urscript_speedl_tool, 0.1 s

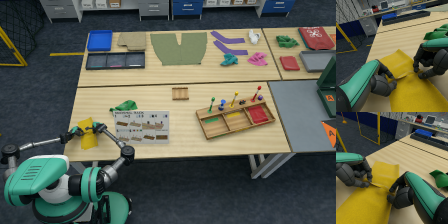R -610 1709 892, -40 90 -15, -28 4 96, 1, tips 15 36 124, 16 59 125, 6 44 70, -10 41 62, -22 40 56. L -696 1713 873, 41 91 12, 28 1 -96, 0, tips 17 -41 122, 16 -55 123, 7 -44 69, -10 -41 61, -21 -40 55. Base. Camera 1725, 0 84 53, 100 0 0

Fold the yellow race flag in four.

speedl(in_tool([0.017, 0.039, -0.024, 0.00, 0.00, 0.00]), a=5) # right
rq_move(240) # right
set_thumb([-0.002, -0.036, 0.002]) # right
set_index([-0.003, 0.033, 0.005]) # right
set_middle([0.001, 0.000, 0.009]) # right
set_ring([0.000, 0.000, 0.000]) # right
set_little([0.000, 0.000, 0.000]) # right
speedl(in_tool([0.000, 0.000, 0.000, 0.00, 0.00, 0.00]), a=5) # left
rq_move(255) # left
set_thumb([0.001, -0.010, -0.003]) # left
set_index([0.000, 0.000, 0.000]) # left
set_middle([0.000, -0.001, -0.012]) # left
set_ring([0.000, 0.000, -0.012]) # left
set_little([0.000, 0.000, 0.000]) # left
set_base([0.000, 0.000, 0.00])
